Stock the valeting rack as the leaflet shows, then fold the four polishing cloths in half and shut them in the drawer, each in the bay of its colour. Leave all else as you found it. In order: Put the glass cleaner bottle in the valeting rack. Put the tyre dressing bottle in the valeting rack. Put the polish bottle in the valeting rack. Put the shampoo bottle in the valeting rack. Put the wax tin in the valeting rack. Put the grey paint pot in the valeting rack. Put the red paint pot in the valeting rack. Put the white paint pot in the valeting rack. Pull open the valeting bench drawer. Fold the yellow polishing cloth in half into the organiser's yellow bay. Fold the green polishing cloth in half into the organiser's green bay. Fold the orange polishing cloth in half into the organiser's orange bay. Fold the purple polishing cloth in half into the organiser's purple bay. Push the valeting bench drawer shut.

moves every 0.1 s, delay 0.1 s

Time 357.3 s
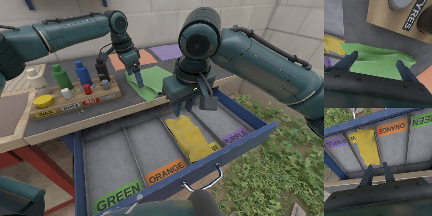C541 R515569322498597523412510454029e583545292 L472576378517598510448500585110e415527316 E514541

hold
R500500500500500500522 L502497505501494499460e503494500
L504493509502487498460
L503492510502484498460
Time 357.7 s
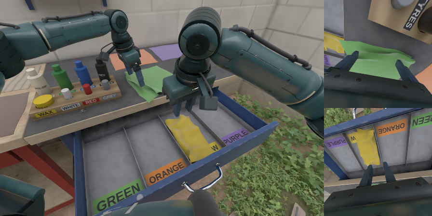C541 R515569322498597523412510454035e583545292 L473575380517598512442500582102e415525316 E514541

L502494511502484498460
L503494511503484498462
R500500501 L505494510503484498500
R499499506501500501500 L505494509502484498500
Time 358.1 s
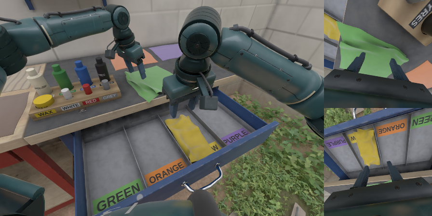C541 R515569322498597523412510454051e583545292 L474572384516597520424499565066e417524316 E514541

R499498512501500502500e501491500 L505494510502484498500
R498498517502500502500e504486499 L504495510503484498500
R497498519502499503500e504485499 L504495509503485499500e502498499
R496498521503499504500e503487499 L503495509502485499500e508494501
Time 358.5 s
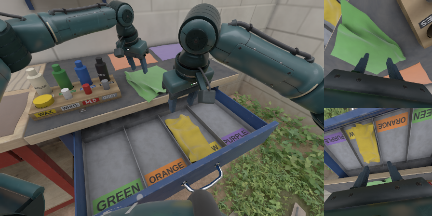C541 R514568328496597525412508454051e583542292 L476569388513596527411500545051e420523317 E514541

R496499521503500504500e499491500 L503496510502484498500
R495501521503500503500 L503497510503484499500
R494501522503499503500 L501499509503484500500
R494502522503500503500 L500500509503484500500
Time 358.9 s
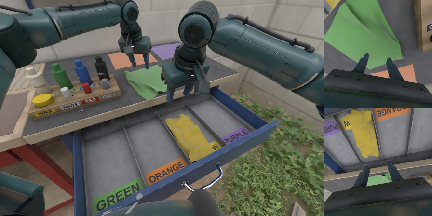C541 R512567337491595529412506454051e583537292 L477567392508594532403500523051e424520317 E514541

R494502522503500502500 L500501509503484500500e509495502
R493502520503500502500 L500501508503484500500
R494501520503500503500 L500501508503484500500
R494501520503500503500 L500503508503484501500
